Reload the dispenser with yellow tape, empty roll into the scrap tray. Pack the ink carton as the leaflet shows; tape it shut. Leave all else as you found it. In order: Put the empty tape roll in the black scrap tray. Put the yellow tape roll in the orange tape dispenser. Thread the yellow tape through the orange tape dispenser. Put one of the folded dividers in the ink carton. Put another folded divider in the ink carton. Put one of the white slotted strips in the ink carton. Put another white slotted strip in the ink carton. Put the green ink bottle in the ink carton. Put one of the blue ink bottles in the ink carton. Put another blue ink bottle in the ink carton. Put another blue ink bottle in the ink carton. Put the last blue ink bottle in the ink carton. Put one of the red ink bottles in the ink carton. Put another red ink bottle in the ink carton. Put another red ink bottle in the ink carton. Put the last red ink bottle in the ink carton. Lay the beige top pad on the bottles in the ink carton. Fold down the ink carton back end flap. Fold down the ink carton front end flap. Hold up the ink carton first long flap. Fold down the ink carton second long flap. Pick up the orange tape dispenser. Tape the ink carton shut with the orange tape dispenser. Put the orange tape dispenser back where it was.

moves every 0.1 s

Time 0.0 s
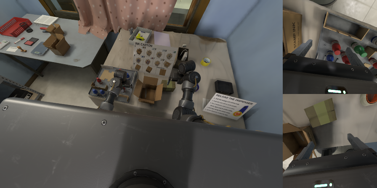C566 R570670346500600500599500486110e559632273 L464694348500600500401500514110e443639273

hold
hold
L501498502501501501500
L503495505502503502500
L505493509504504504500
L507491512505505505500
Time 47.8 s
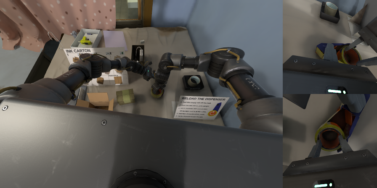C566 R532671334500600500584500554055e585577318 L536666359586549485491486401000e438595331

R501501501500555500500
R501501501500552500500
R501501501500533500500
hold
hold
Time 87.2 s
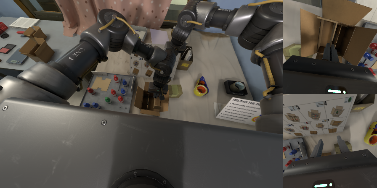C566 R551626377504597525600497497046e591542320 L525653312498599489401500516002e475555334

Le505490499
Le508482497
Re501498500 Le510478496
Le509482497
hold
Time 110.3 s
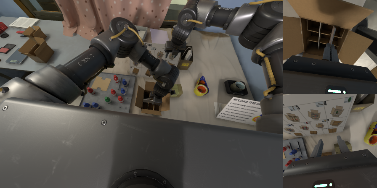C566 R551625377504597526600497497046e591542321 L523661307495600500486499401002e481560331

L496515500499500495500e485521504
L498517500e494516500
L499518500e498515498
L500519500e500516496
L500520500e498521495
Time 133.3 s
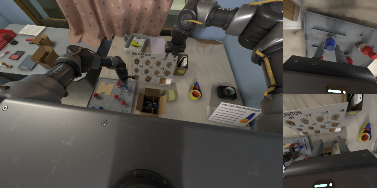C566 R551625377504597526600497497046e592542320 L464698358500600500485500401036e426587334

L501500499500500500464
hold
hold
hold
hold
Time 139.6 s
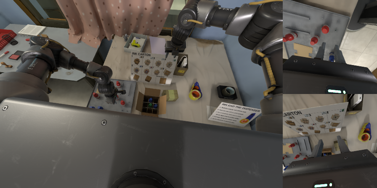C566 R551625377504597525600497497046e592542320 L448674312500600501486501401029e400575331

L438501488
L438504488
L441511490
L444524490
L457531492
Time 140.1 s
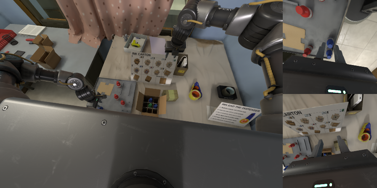C566 R551625377504597526600497497046e592542321 L416682307500600500486500401029e369573310

L472531495
L486522498
L496509499
hold
hold
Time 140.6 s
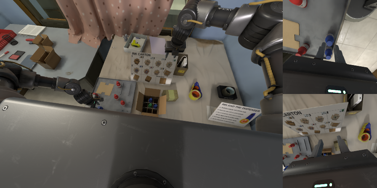C566 R551625377504597525600497497046e591542320 L411689306500600500486500401029e365576303

L500500500
L499504500500500500507
L500512500
L500518500e507509504
L500521500
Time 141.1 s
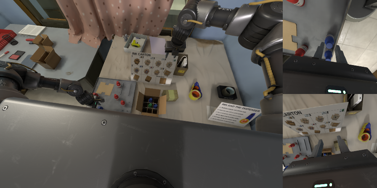C566 R551625377504597526600497497046e592542320 L410695306500600500486500401036e366579304

L500517500
L500508500
hold
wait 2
L500500500500500500464
hold
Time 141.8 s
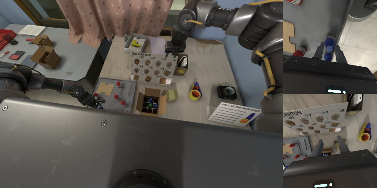C566 R551625377504597525600497497046e591542320 L410698306500600500486500401036e368581305

hold
hold
hold
hold
L500495500
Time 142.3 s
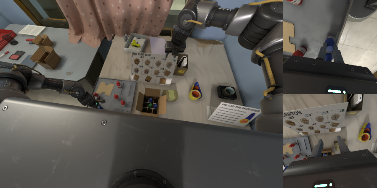C566 R551625377504597526600497497046e592542320 L410699306500600500486500401021e368581305

L500486500
L502472500
L506456499
L510445499
L514441499e496469508
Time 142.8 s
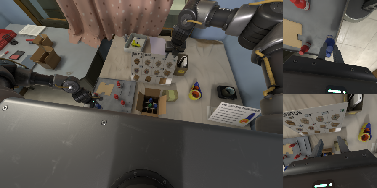C566 R551625377504597525600497497046e592542320 L413680306500600501486501401021e364571304

L522444499e508472520
L532450499e523478533
L544462499e542487547
L554477498e562496556
L561488498e577501557
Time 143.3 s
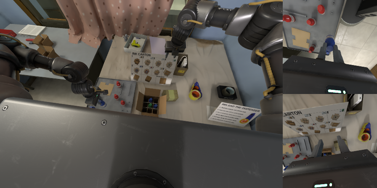C566 R551625377504597526600497497046e592542320 L432657305500600500486500401021e380562323

L564495497e585503550
L563498497e584504537
L563499496e582504526
L562500496e579502516
L562500496500501499500e572500509
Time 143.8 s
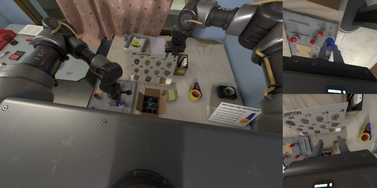C566 R551625377504597525600497497046e591542320 L466656303499600500486500401021e425563341

L563499497e571492503
L562499497e569487498
L562501497e563492493
L561503497
L558511497
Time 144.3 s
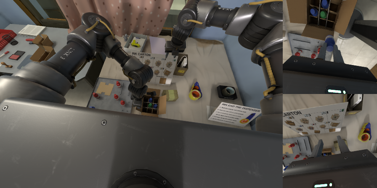C566 R551625377504597525600497497046e591542320 L499657302500600500485500401021e460560339

L553524497
L541531498e529531483
L526530499e518531485
L512522500e508520491
L503511500
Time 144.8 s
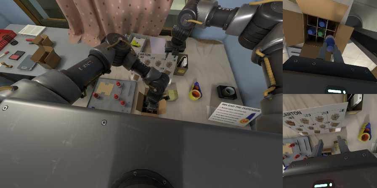C566 R551625377504597525600497497046e591542320 L519670300500600500485500401021e474573331

hold
L499500500
hold
L500505500
L500515500
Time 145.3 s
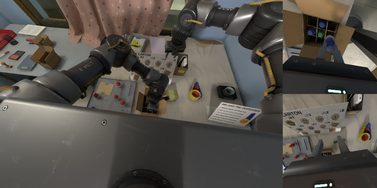C566 R551625377504597526600497497046e591542320 L519672301500600500485500401021e474574331

L500526500
L500536500e495534489
L500541500500499500500e494539486
L499540500e495534486
L499534500e494531486
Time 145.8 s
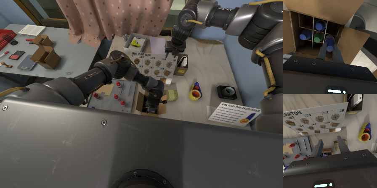C566 R551625377504597526600497497046e592542320 L519690301500600500486500401021e473590325

L499530499e494526487
L500520500e498516491
L500509500
hold
hold
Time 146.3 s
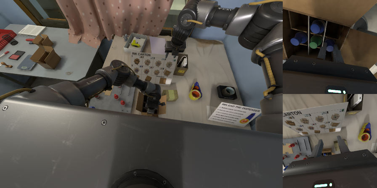C566 R551625377504597525600497497046e591542320 L519700301500600500486500401021e471597321

hold
L500499500500500500514
L500499500500500500507
hold
hold
L500495500
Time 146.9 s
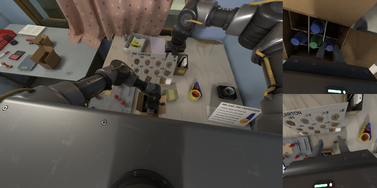C566 R551625377504597526600497497046e591542320 L519699301500600500486500401028e471597321

L500486500
L495473500
L487458500
L474453501
L460458502
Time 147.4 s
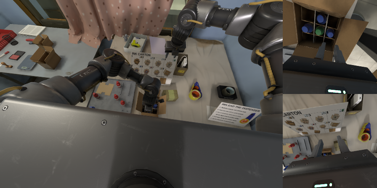C566 R551625377504597525600497497046e591542320 L511681301501600500486500401028e465588329

L448470502e465469523
L441484502e459475519
L437493502
L435498502e436500506
L435499502e433501500
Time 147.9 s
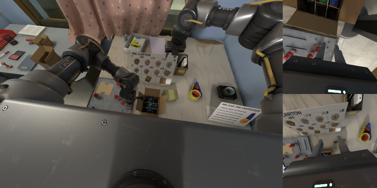C566 R551625377504597526600497497046e591542320 L479674302501600500486500401028e439579337

L435500502
L436500502
L437500502
L437500501
L437500502
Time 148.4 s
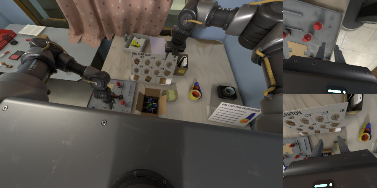C566 R551625377504597525600497497046e591542320 L444674304500600500486500401028e399576330

L437500502
L437500502
L437502502
L437504502
L440512502
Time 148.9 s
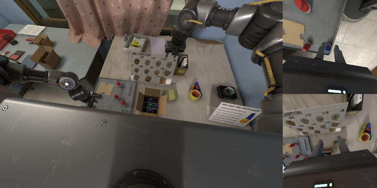C566 R551625377504597526600497497046e592542320 L410675305500600500486500401028e363568304

L446524502
L457531502
L472530502
L485521501
L495509500
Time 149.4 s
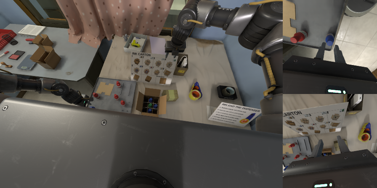C566 R551625377504597525600497497046e592542320 L393689306500600500486500401028e356570293

hold
hold
hold
hold
L500508500500501500507
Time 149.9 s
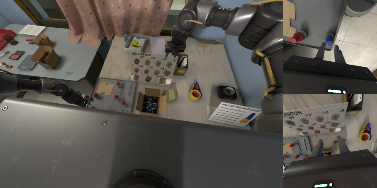C566 R551625377504597526600497497046e592542320 L393689306500600500486500401028e356570293

L500516500e507508508
L500520500
L499520500
L500513499
hold
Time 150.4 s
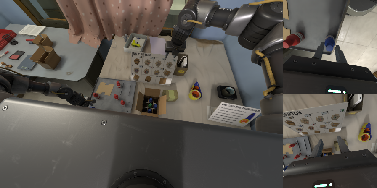C566 R551625377504597525600497497046e592542320 L393698306500600500485500401035e360575296

hold
hold
hold
L500500500500500500464
hold
hold
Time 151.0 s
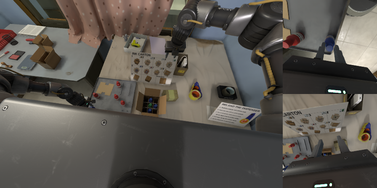C566 R551625377504597525600497497046e592542320 L393698306500600500485500401022e360576296

hold
L500498500
L500490500
L501479500
L505462500
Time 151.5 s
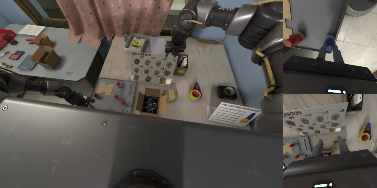C566 R551625377504597525600497497046e592542320 L393694305500600500485500401021e358573295

L510447501
L514439501
L520438501
L532447502e506481517
L544458504
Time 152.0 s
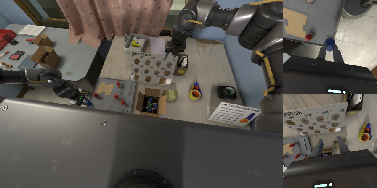C566 R551625377504597526600497497046e592542321 L403664307501600501485501401021e354559293

L554473505
L562486506
L565495506e567506568
L567498505
L566499504
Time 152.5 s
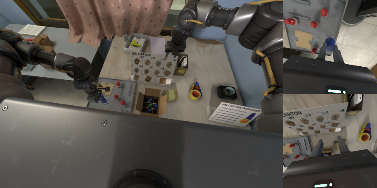C566 R551625377504597525600497497046e592542320 L435656309500600500485500401021e383560325

L566499504
L565500504
L565500505e577501522
L565500505
L565500505e570492510
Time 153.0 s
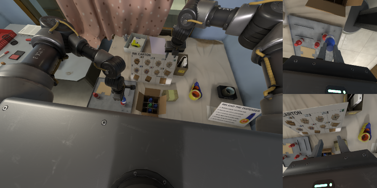C566 R551625377504597525600497497046e591542320 L471656312500600500485500401021e424562341

L565502504e569492504
L564505505e564497498
L560517505
L552528504
L536531503
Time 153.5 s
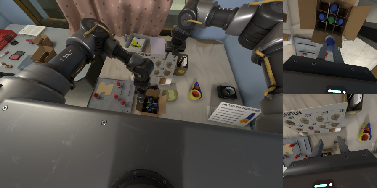C566 R551625377504597526600497497046e591542320 L504663314499600499485499401021e456565339

L520527502e516526490
L508517501e505519494
hold
hold
hold
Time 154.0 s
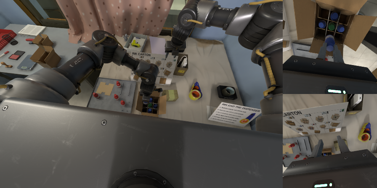C566 R551625377504597526600497497046e592542320 L510671315500600500485500401021e461573336

L500510500
L500522500
L500533500
L500540500
L499540499
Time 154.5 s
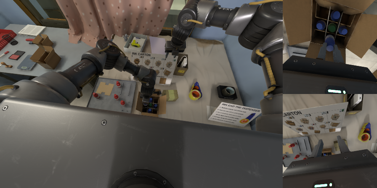C566 R551625377504597525600497497046e591542320 L510684315500600500485500401021e461582333

L499536499
L500532500
L500526500
L500514500
L500504500
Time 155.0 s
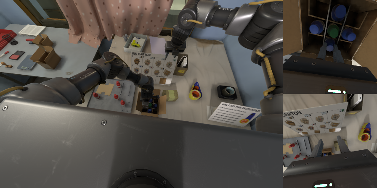C566 R551625377504597525600497497046e591542320 L509699315500600500485500401021e462592328

hold
hold
hold
Le495508497
Le491513495
hold
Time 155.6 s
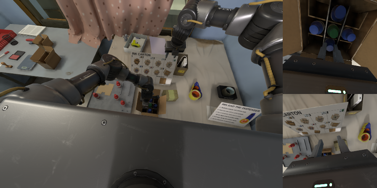C566 R551625377504597525600497497046e591542320 L509700315500600500485500401021e460595327

hold
hold
hold
L500500499500500500514
L500500500500500500507
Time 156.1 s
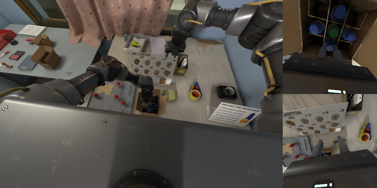C566 R551625377504597525600497497046e591542320 L509700315500600500485500401021e460595326

hold
hold
L500496499
L500488499
L498476500
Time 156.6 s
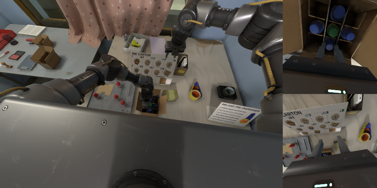C566 R551625377504597525600497497046e591542320 L509697315500600500485500401028e460594327

L495460501
L485452502
L470456503
L454468505
L444482506
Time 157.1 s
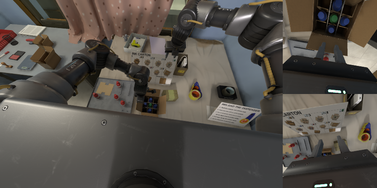C566 R551625377504597526600497497046e591542320 L497676316500600500485500401028e446581336

L438493507
L437501506
L440509506
L447521505
L457530504
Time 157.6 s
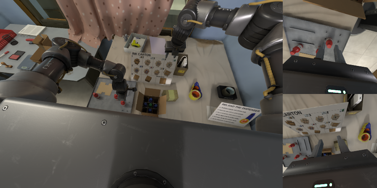C566 R551625377504597526600497497046e592542320 L466679320500600500485500401028e414580334

L474531502
L489526501
L497513500
L500503500
hold
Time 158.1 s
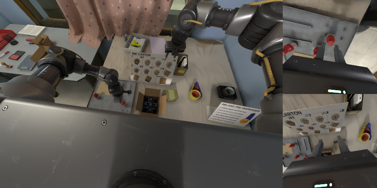C566 R551625377504597525600497497046e591542320 L458689320500600500485500401028e408585330

hold
L500507499500500500507
L500516498
L500521498
L500520499
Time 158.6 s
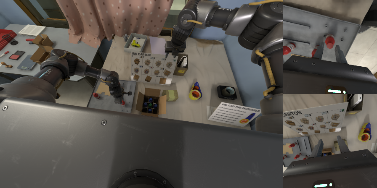C566 R551625377504597525600497497046e592542320 L459695320500600500485500401035e409589329

L500513500
hold
hold
hold
L500499500500500500464
hold
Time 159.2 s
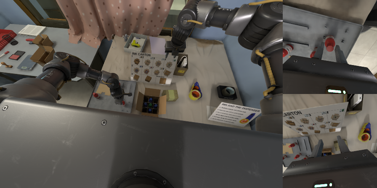C566 R551625377504597526600497497046e591542320 L458698320500600500485500401035e409591328

hold
hold
hold
hold
R513500498500497499500 L500495500
R535500495500491498500 L500487500
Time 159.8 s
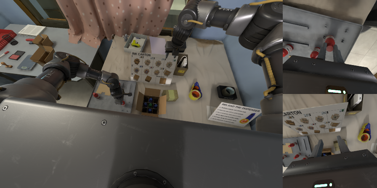C566 R553625377504597526600496499046e594542320 L459698320500600500485500401021e410591328

R552500493500488497500 L502473499
R559500492499487497500 L505457499
R545500493499489498500 L509446500
R521500496 L510442501
R503499499500499499500 L516444501
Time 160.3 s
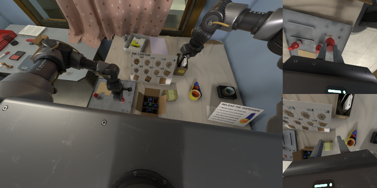C566 R575626374503597525598493518046e610541312 L461674320500600500485500401021e408577334

L526449502e533462519
Re498496500 L539461502e549459520
L552475502500500501500e560471515
L560486503e561486508
L561494502
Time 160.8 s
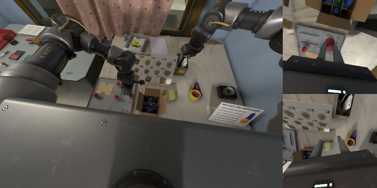C566 R575625374504597525598492517046e610540312 L484656321499600500485500401021e434561342

L560498503
L559500503
L559501503
L560504503
L557512503
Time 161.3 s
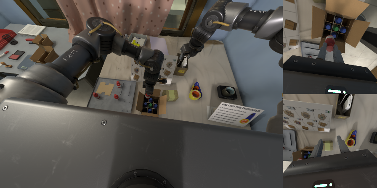C566 R575625374504597525598492517046e611540312 L517657322499600500485500401021e465562337

L551523502
R500500500 L538530502
L522531502
L509523501
L501511501
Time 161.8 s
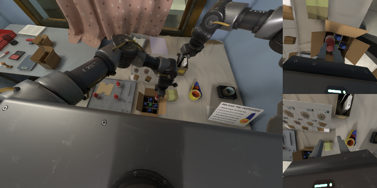C566 R575625374504597525598492517046e610540312 L534670323499600500485500401021e482572327

hold
L499500500
hold
L500505500
L499515500
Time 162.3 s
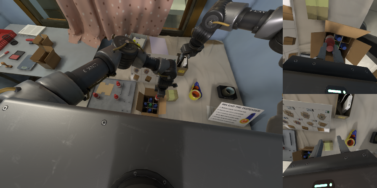C566 R575625374504597525598492517046e610540312 L534672323500600500485500401021e482573327

L499527500
L499536501e502531487
L500540500e501537483
L500539500e502535481
L500535500e504529481
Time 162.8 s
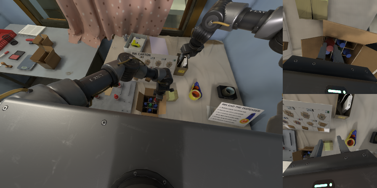C566 R575625374504597525598492517046e611540312 L534690324499600500485500401021e483588320

L499530499
L499520499
L500508500
hold
L500500500
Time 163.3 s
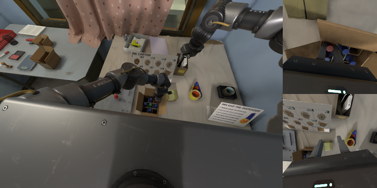C566 R575625374504597525598492517046e610540312 L534699324500600500485500401021e485595314

hold
hold
L500500500500499500514
L500500500500500500507
L499500500500500500500
hold
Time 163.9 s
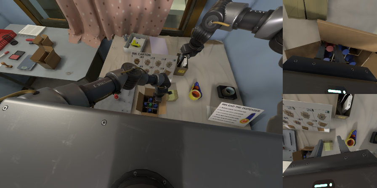C566 R575625374504597525598492517046e610540312 L534700324500600500485500401028e485595314

L500495500
L500487500
L497473500
L491457501
L478453503
